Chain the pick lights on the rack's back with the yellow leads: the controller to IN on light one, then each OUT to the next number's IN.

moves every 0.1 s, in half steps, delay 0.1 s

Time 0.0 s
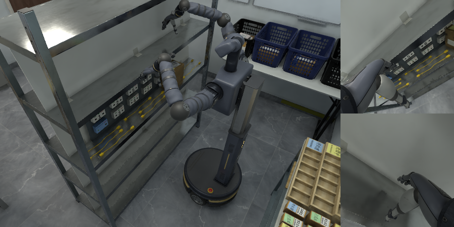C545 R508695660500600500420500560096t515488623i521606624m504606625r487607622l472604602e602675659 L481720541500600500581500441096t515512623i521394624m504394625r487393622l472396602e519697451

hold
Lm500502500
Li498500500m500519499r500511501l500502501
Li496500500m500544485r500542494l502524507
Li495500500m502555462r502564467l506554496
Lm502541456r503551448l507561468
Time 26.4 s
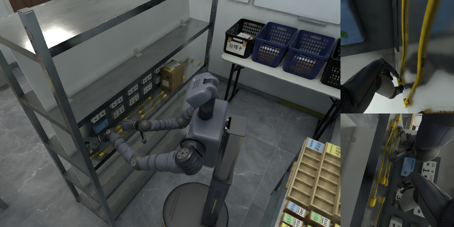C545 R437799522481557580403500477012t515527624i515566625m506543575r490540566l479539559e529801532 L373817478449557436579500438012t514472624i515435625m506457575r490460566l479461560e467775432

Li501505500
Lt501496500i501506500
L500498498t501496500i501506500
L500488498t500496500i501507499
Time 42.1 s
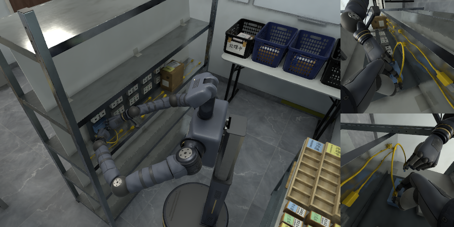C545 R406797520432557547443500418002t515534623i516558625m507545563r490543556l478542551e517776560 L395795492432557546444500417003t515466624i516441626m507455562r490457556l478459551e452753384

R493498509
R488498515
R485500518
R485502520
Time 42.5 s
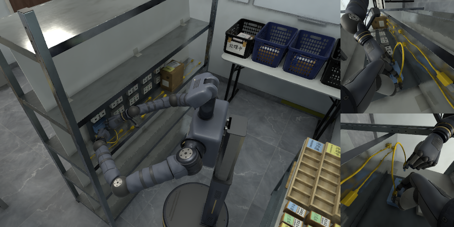C545 R405796521432557546443500418002t516535623i516558625m507545563r490543556l478542551e517776561 L395795492432557546444500417003t515466624i516441626m507455562r490457556l478459551e452753384

R487502519
hold
R492500513
R499498506
R502498500
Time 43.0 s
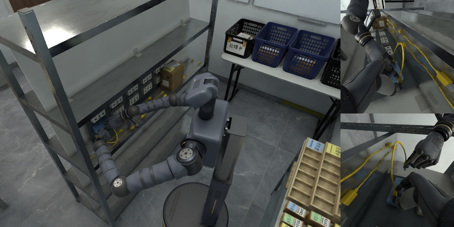C545 R405797521432557546444500417002t517535623i516558625m507545563r490543556l478542551e516775561 L395795492432557546444500417003t515466624i516441626m507455562r490457556l478459551e452753384

R504498499
R506496497
hold
hold
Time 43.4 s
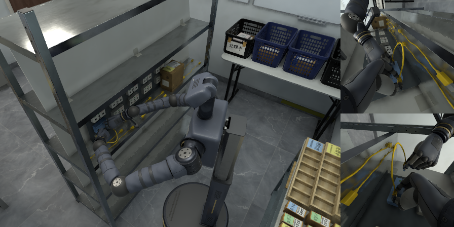C545 R405797521432557547443500418002t516535623i516558625m507545563r490543556l478542551e517776560 L395796493432557546444500417003t515466624i516441626m507455562r490457556l478459551e452753384

R504498501t502522491i504476489
Rt500508498i501492497
R511492495t500499500i500501500e501494508
R524484487t500498500i499502500
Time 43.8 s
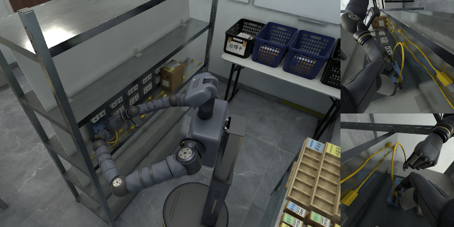C545 R406796520433557547443500418003t515534624i516560626m507545563r490543556l478542551e517776561 L395796492432557546444500417003t515466624i516441626m507455562r490457556l478459551e452754384

R544472475t501497500i500502500
R556466475t500496500i499503500 L504492501
R542452500t500495501i500505500m500500502r500498504l500498504 L511468510
R525440523i499504500m500499507l500499503 L515442520500500498500
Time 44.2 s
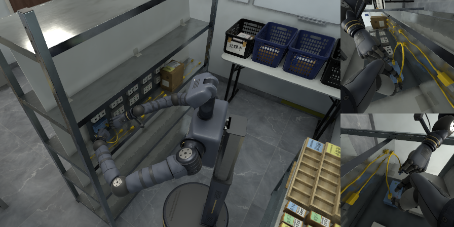C545 R415788517432557547443500418009t515530624i516564626m507545563r490543556l478541552e520775565 L396793493432557546444500417003t515466624i516441626m507455562r490457556l478459551e452752384

R517434537m500499505r500498507l501498506 L521430527501498496500e485446506
R517436537500500498500r500500504l500500503 L524428529e487442506
R512436528m500499504r500500504l500500503 L526428530500500498500e488446513
R508442517r500500502l500500502 L524436531e492456515
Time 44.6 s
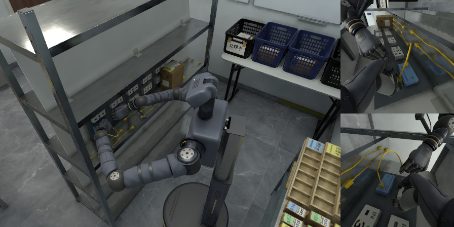C545 R419774524432557547443500418012t515528625i515566626m507543569r490541563l478540557e521767571 L401777500433558546444501417003t515466624i516441626m507455562r490457556l478459551e449740386

R503464508r500500502 L500462528502500498500e493480525
Rm500500502r500500502 L479488523
Rl501500501 L480500514
Rm499501502r500499501 L493500505
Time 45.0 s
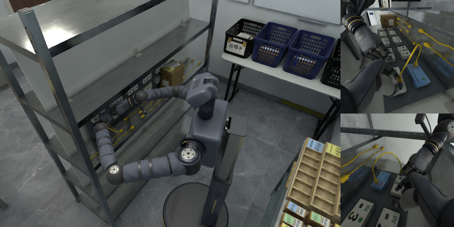C545 R419769526433557547443500418012t515528625i515566626m507542573r490541565l478540558e521764572 L399772504433558546444503417003t515466624i516441626m507455562r490457556l478459551e448738390

hold
hold
Rl500499501
hold
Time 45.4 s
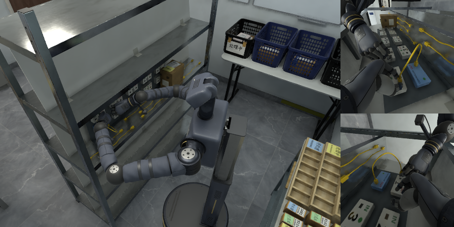C545 R419769525433557547443500418012t515528625i515566626m506543574r490540566l479539559e521764572 L399772505433558547444503417003t515466624i516441626m507455562r490457556l478459551e448738391

R498502502
hold
hold
hold
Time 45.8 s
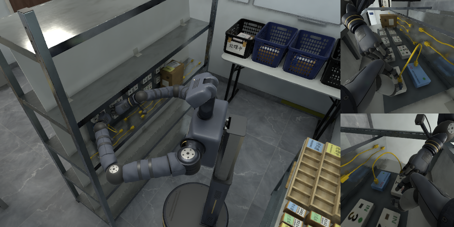C545 R419770526433557547443500418012t515528625i515566626m506543574r490540566l479539560e521765572 L399772505433558547444503417003t515466624i516441626m507455562r490457556l478459551e448738391

L497500504500504500500
L495502507502506500500
L491502509502504500500
L489500507
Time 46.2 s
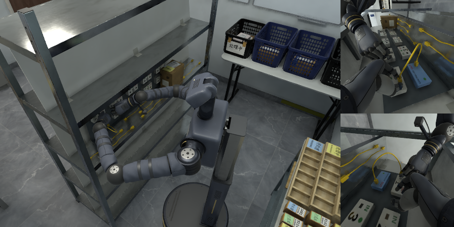C545 R419770526433557547443500418012t515528625i515566626m506543574r490540566l479539560e521765572 L398772506435558549442503418003t515466624i516441626m507455562r490457556l478459551e448740392

L493500505
hold
hold
hold
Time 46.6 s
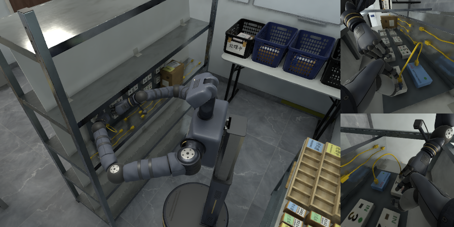C545 R419770526433557547443500418012t515528625i515566626m506543574r490540566l479539560e521765572 L397772506435558549442503419003t515466624i516441626m507455562r490457556l478459551e448741394

Lt503478491i504521491m500500501l500500501
L494498501t504470486i506529485
L491498505t504469486i506530485
L489500507i505531485
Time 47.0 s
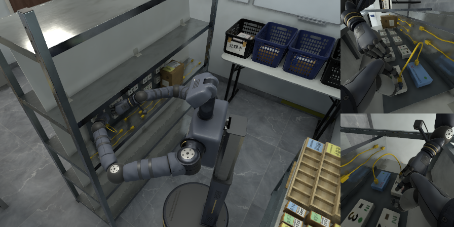C545 R419770526433557547443500418012t515528625i515566626m506543574r490540566l479539560e521765572 L397772507435558549442503419001t516465624i516441625m507455563r490457556l478458551e448741394

L483502508l501500500
L479502509
L479502509
L479504507
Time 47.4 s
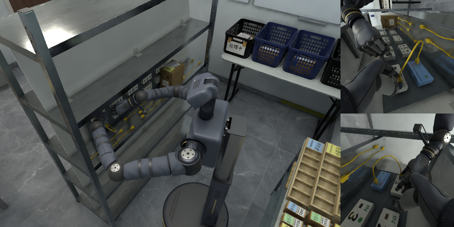C545 R419769525433557547443500418012t515528625i515566626m506543574r490540566l479539560e521765572 L395772508435558549442503419001t517464624i516441626m507455563r490457556l478458551e447742397

hold
L483504506
L492502503
L500502500
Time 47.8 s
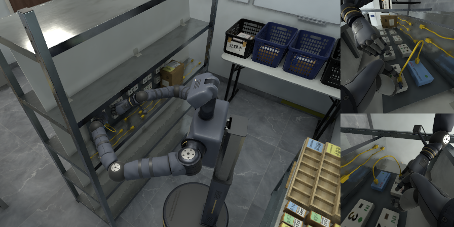C545 R419769525433557547443500418012t515528625i515566626m506543574r490540566l479539560e521765572 L395772508435558549441503419001t517464624i516441626m507455563r490457556l478458551e447742397

L504502501
L506500499
L506500499
hold
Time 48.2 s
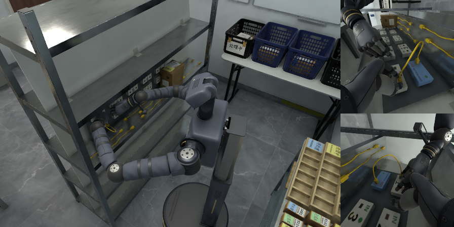C545 R419770526433557547443500418012t515528625i515566626m506543574r490540566l479539560e521765572 L395772508435558549442503419001t516465624i516441626m507455563r490457556l478458551e447742396

hold
L502500502t502484494i503517493
Lt501500500i500501500
L509494495t500501500i500499500
L520486485t500502500i499497500e499480476
